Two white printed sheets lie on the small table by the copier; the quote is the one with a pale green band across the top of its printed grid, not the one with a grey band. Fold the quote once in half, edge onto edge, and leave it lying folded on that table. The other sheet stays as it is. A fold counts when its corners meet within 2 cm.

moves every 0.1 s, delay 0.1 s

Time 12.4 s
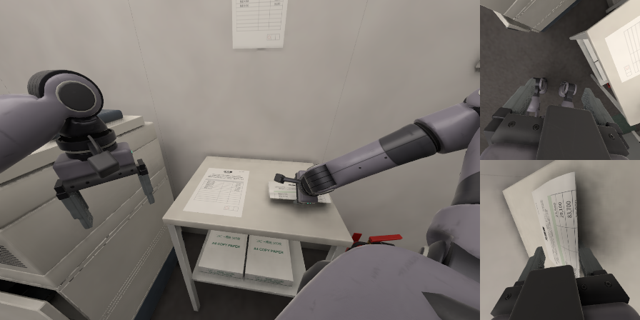C529 R551600366505575566494566425065e599512309 L440563308499600500580500560094e411539249

R500479486486500501500
R499469489484500501529e488464475
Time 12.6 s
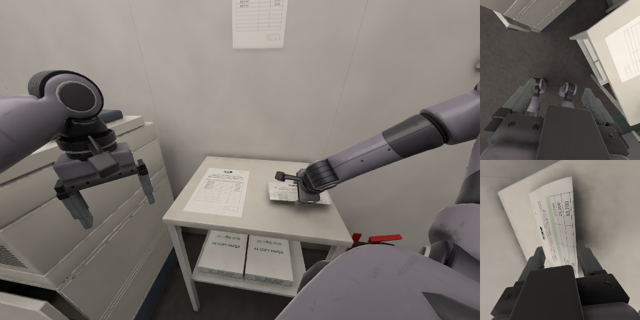C529 R550598362504580560494560420065e597507306 L440563308499600500580500560094e411539249

R499461494484501502500e502481475
R499459496483501502500e511496481
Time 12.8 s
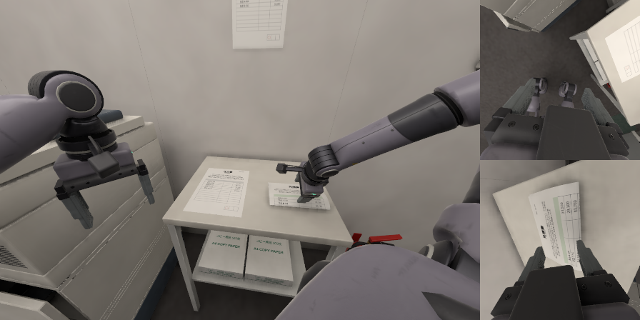C529 R551592360504586551494551414065e595499301 L440563308499600500580500560094e411539249

R499459499483500502500e509502490
R499460502484499502500e504502498
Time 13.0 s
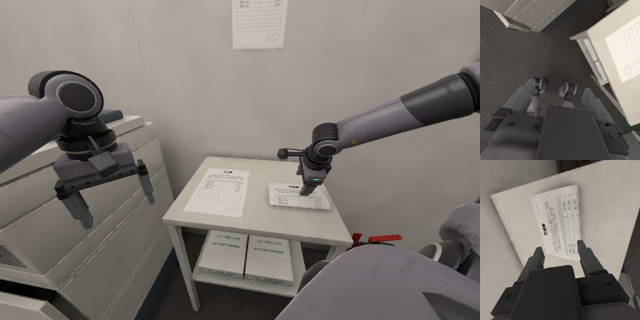C529 R550583360504591541493541409082e597497297 L440563308499600500580500560094e411539249

R499466503487499502500
R500476503491500501500
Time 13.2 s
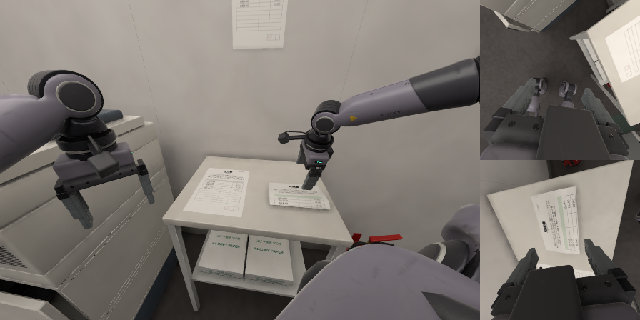C529 R550575360502595531493531405094e598498296 L440563308499600500580500560094e411539249

R500488502495500500500
R500496501
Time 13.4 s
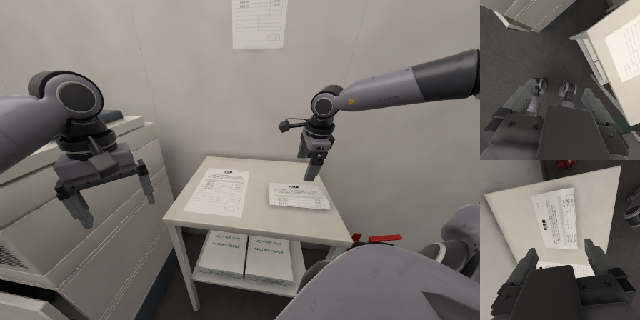C529 R550569361501597524493524403094e598498296 L440563308499600501580500560094e411539249

hold
hold
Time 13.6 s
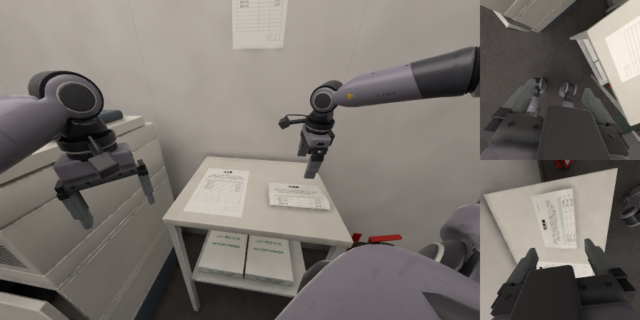C529 R550568361502598522493522403094e597498297 L440563308499600500580500560094e411539249

hold
hold
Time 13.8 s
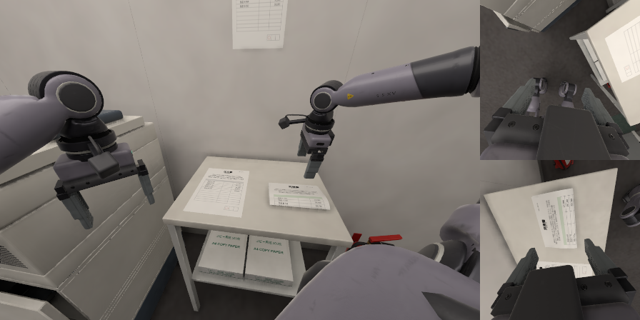C529 R550568361502597522493522403094e597498297 L440563308499600500580500560094e411539249

hold
hold
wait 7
